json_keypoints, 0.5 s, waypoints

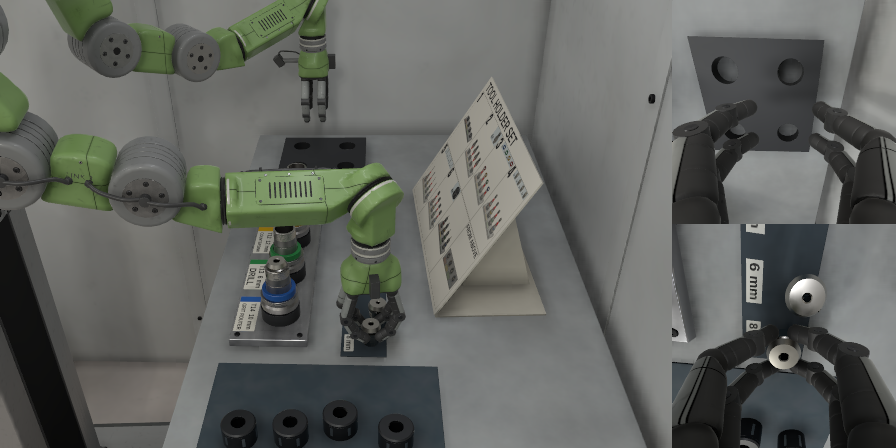R 579 -143 35, 0 0 -100, 100 8 0, 7, tips 19 -12 145, 18 11 145, -18 12 145, -18 -11 145. L 486 523 118, 0 0 -100, 6 100 0, 52, tips 18 34 147, 18 -34 147, -18 -34 146, -18 35 147. Base. Camera 532 -1003 812, 0 83 -55, 100 -1 -3
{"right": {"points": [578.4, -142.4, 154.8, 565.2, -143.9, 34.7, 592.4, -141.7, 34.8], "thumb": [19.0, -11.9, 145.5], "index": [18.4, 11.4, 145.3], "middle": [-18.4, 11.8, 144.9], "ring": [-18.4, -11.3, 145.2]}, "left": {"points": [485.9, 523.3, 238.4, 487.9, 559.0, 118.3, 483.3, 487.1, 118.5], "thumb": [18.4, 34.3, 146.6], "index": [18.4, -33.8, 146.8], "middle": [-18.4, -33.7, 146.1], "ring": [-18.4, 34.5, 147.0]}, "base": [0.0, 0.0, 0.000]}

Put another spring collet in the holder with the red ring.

{"right": {"points": [565.8, -104.7, 227.2, 555.9, -106.2, 107.2, 575.8, -103.9, 107.2], "thumb": [18.0, -8.8, 144.5], "index": [18.4, 8.3, 144.3], "middle": [-18.4, 7.7, 143.9], "ring": [-18.4, -7.1, 144.1]}, "left": {"points": [485.5, 523.4, 238.5, 487.6, 559.0, 118.4, 483.0, 487.2, 118.6], "index": [18.4, -34.3, 146.1], "middle": [-18.4, -34.4, 146.5], "ring": [-18.4, 34.4, 147.0]}, "base": [0.1, -0.1, 0.000]}
